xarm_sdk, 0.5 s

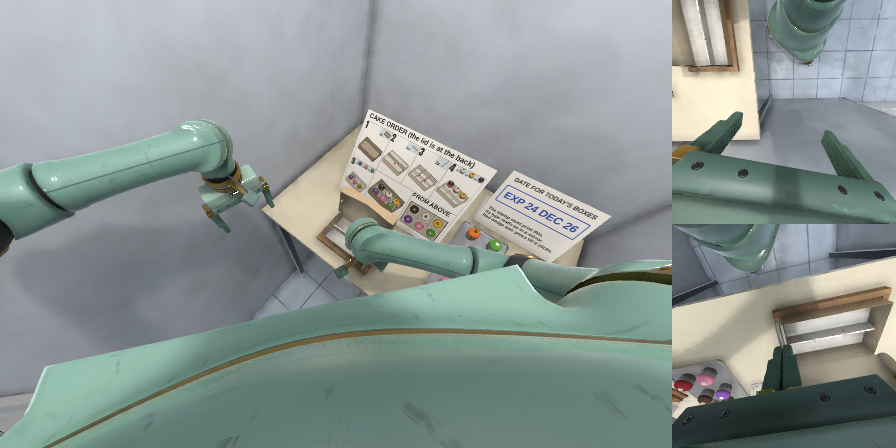R 290 -154 110, 16 -20 -97, 76 65 0, 1. L 412 140 247, -5 -2 -100, -42 91 0, 110. Base. Camera 85 -13 721, 47 -10 -87, -20 -98 0
right.set_servo_cartesian([290.4, -154.0, 109.7, -179.7, 14.7, 130.4])
right.set_gripper_position(7)
left.set_servo_cartesian([412.3, 140.0, 246.6, 179.9, -3.0, -155.1])
left.set_gripper_position(847)
base.move(0.0, 0.0, 0.0)

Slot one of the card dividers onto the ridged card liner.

right.set_servo_cartesian([372.3, -80.5, 103.6, -180.1, 16.0, 129.0])
right.set_gripper_position(0)
left.set_servo_cartesian([412.2, 139.9, 246.3, 179.9, -3.0, -155.1])
left.set_gripper_position(850)
base.move(-0.1, 0.0, 0.0)
